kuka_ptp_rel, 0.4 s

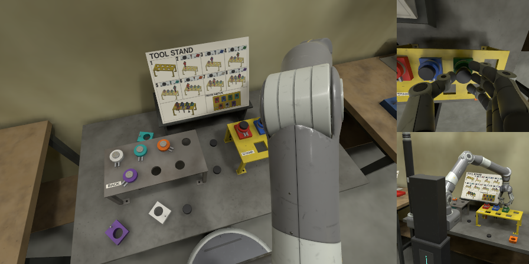R joints 3 47 -43 81 8 73 22, 606 -342 217, -2 -8 -100, -3 -100 8, 33, tips 0 -27 175, 30 21 177, 0 29 178, -30 21 177. Torso joints 758. Base. Camera 222 151 839, 52 -14 -84, -27 -96 0

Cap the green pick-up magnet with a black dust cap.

PTP_REL {A1 0.40, A2 0.34, A3 0.21, A4 0.00, A5 0.32, A6 -0.47, A7 -0.14}
GRIP(18.0)
